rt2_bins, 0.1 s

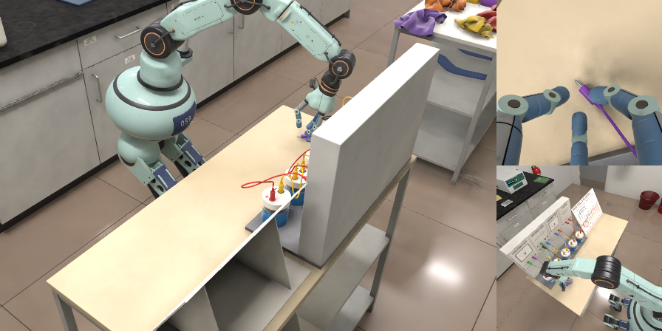R 501 25 47, -33 -13 -94, 91 23 -35, 26, tips 0 -21 147, 18 11 147, -18 11 147. Base. Camera 994 -1332 984, -36 70 -61, 88 48 2

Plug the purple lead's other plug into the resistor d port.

0 130 129 122 128 128 128 208 128 128 128 128 128 128 128 128 128 128 128 128
